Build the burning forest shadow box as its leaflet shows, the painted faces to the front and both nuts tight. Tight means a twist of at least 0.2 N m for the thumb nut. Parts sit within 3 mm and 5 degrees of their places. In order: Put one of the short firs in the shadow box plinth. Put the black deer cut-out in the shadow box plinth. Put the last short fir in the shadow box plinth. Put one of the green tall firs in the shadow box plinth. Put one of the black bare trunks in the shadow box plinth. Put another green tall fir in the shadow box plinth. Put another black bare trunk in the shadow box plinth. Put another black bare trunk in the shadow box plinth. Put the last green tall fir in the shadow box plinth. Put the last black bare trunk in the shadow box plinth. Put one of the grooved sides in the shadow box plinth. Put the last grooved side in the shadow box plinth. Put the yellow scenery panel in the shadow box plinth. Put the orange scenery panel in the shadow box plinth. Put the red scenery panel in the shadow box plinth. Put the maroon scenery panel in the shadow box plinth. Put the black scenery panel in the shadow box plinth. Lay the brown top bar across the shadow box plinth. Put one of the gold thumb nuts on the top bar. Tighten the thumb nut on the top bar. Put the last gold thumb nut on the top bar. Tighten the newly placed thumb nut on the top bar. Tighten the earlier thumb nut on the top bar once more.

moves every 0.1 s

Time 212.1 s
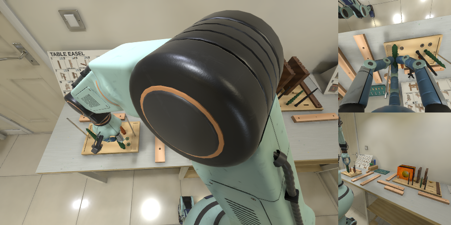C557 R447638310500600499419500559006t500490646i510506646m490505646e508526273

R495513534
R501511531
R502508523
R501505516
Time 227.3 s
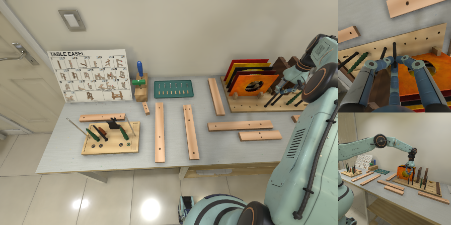C557 R647645377500600500427500568005t500490647i510506648m491505648e600564307

Rt500506497i492495495m508496495
Rt500512492i485491489m516491489
Rt500516489i479488484m521488484
Rt500515490i480489485m520488485
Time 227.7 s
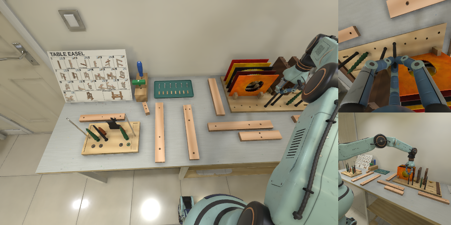C557 R647645377500600500427500568002t500492646i508505646m492504646e600564307

Rt500515491i481489486
Rm519489486
hold
hold
R500498500
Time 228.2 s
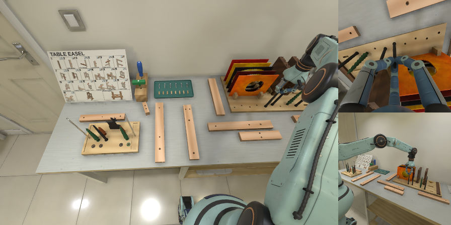C557 R647645377500600500427500568001t500492646i508505646m492504646e600564307

R500496500
R500495500
R500493500
R500491500
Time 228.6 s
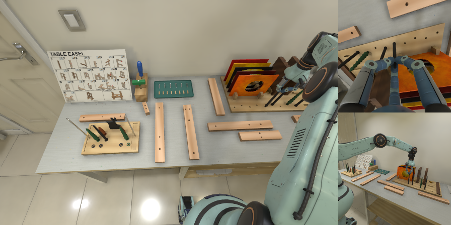C557 R647642377500600500427500568001t500492646i508505646m492504646e600564306

R501489499
R501489499
R500491500
R500495500
